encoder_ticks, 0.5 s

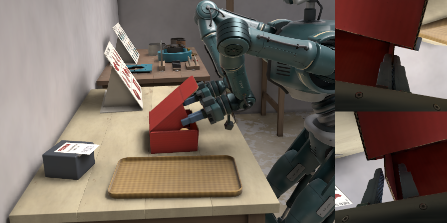R joints 116 13 -147 135 -164 91 150, 460 -124 105, 94 -1 -34, 2 100 3, 26. L joints 110 10 -138 131 -161 94 144, 460 84 104, 94 1 -33, -2 100 -3, 2. Torso joints 325. Base. Camera 579 1367 538, -5 -95 -30, -100 6 -4
3364,2192,378,3584,180,3079,3753,26,3304,2165,474,3539,219,3117,3690,2,325,0,0,2048

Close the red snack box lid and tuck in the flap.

3445,2270,471,3663,341,2985,3549,26,3304,2165,475,3535,225,3108,3685,0,326,0,0,2048
